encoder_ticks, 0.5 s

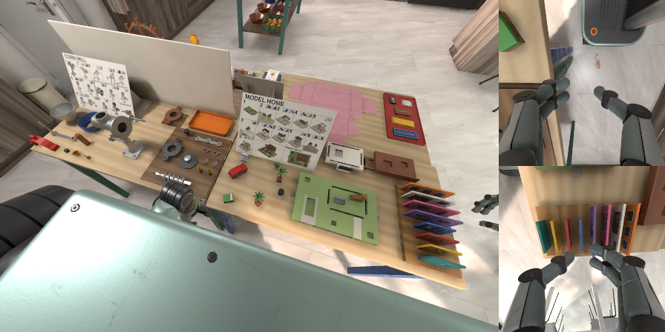R joints 22 57 68 52 -96 -18, 468 -631 219, 5 0 -100, 100 0 5, 22, tips 0 -20 145, 12 19 146, -12 19 146. L joints -34 15 127 12 -92 6, 234 275 48, 0 0 -100, -100 5 0, 35, tips 0 27 145, 12 -25 146, -12 -26 146. Torso joints 822. Base. Camera 116 19 770, 49 15 -86, 30 -96 0
2302,2694,2818,2644,952,1838,22,0,-20,145,12,19,146,-12,19,146,1658,2215,3497,2187,999,2118,35,0,27,145,12,-25,146,-12,-26,146,822,0,0,2048

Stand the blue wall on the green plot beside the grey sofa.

2294,2634,2750,2591,1023,1803,22,0,-20,145,12,19,146,-12,19,146,1659,2215,3496,2187,998,2117,35,0,28,145,12,-25,146,-12,-25,146,822,0,0,2048
